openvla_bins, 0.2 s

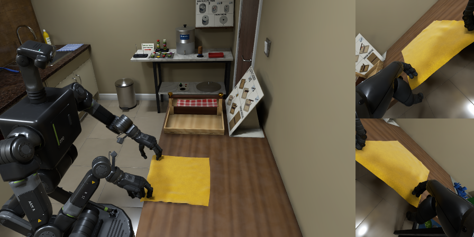R -159 325 1034, 15 83 53, 99 -13 -8, 50, tips 15 15 125, 24 79 125, 6 80 125, -9 40 66, -21 39 59. L -134 196 1237, 16 84 51, -97 3 26, 50, tips 15 -15 124, 24 -80 125, 7 -80 125, -10 -40 66, -22 -39 59. Base. Camera 833, -4 -84 -54

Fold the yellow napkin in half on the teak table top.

128 130 129 128 139 110 133 128 128 128 128 128 128 128 128 128 128 128 128 128 128 128 128 130 130 124 138 110 133 128 128 128 128 128 128 128 128 128 128 128 128 128 128 128 128 128 128
